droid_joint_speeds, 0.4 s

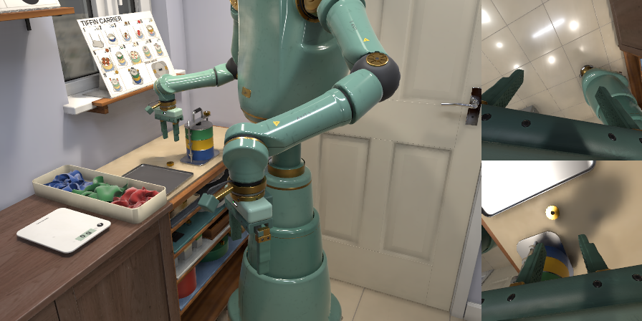R joints -10 27 10 92 61 -103 -8, 279 -445 906, 0 0 -100, 53 -85 0, 50. L joints 24 64 -37 77 94 -88 29, 383 524 1009, 0 0 -100, 0 -100 0, 110. Torso joints 558. Base. Camera 660 1142 1489, -36 -84 -40, -91 41 -3

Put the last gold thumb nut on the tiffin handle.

[0.23, 0.08, -0.49, -0.49, -0.18, 0.56, -1.23, 0.54, 0.00, 0.00, 0.00, 0.00, 0.00, 0.00, 0.00, 0.00, 0.000, 0.000, 0.000, 0.000]
